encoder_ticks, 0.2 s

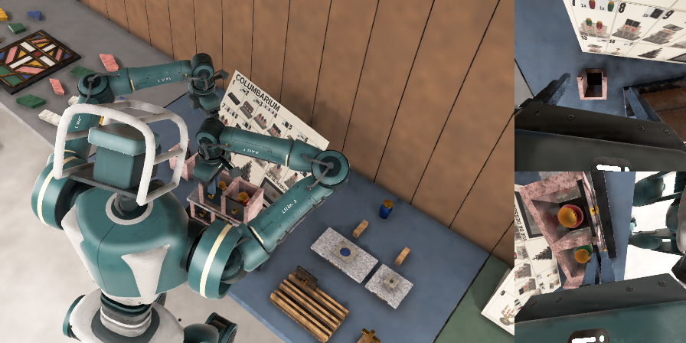R joints 116 30 -88 127 -63 89 12, 283 -67 218, 0 0 -100, -100 10 0, 5. L joints 102 22 -91 75 -81 96 -157, 532 95 191, 1 0 -100, -51 -86 0, 104. Torso joints 347. Base. Camera -486 -507 1308, 61 25 -75, 42 -91 4
3370,2389,1044,3488,1332,3055,2186,5,3207,2293,1016,2903,1131,3142,266,104,347,0,0,2048

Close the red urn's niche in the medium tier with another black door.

3364,2390,1038,3497,1322,3048,2192,0,3207,2293,1016,2904,1131,3142,267,104,347,0,0,2048
